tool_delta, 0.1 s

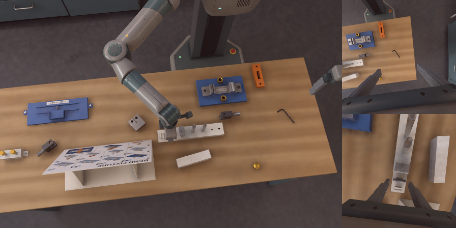R -4 1356 367, 0 100 0, 11 0 -99, 68. L 608 1037 450, 0 100 0, 99 0 12, 128. Base. Camera 1413, 0 95 32, 100 0 0

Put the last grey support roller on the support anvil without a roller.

R502501512 L500500500500500500500 B500500500
